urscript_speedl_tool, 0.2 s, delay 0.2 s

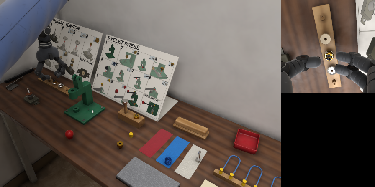R -471 705 1130, -1 100 -2, 77 2 64, 29, tips 0 -27 158, 15 25 160, -15 25 160. Base. Camera 763, 0 58 81, 100 0 0

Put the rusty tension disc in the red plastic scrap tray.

speedl(in_tool([-0.020, -0.047, -0.075, 0.00, -0.01, -0.20]), a=5)
rq_move(206)
set_thumb([0.000, 0.000, 0.000])
set_index([0.000, 0.000, 0.000])
set_middle([0.000, 0.000, 0.000])
set_base([0.000, 0.000, 0.00])
